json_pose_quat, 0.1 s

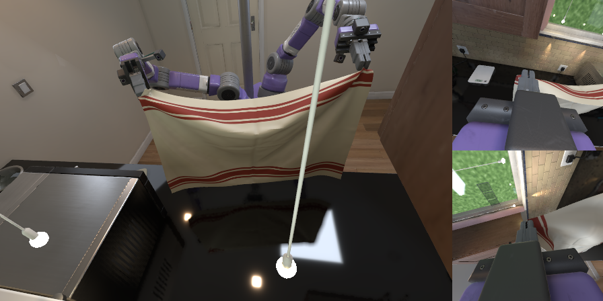R 288 -610 502, 95 -22 -21, -20 5 -98, 2. L 604 -139 503, 68 -68 -27, -71 -71 0, 2. Camera 865 -706 754, -64 35 -68, 58 81 -13
{"right": {"position": [0.288, -0.610, 0.502], "rotation": [0.392, -0.483, 0.610, -0.490], "gripper": 0.002}, "left": {"position": [0.604, -0.139, 0.503], "rotation": [0.229, 0.737, -0.307, 0.557], "gripper": 0.002}}

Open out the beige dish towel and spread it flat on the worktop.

{"right": {"rotation": [0.392, -0.483, 0.610, -0.491], "gripper": 0.004}, "left": {"gripper": 0.004}}
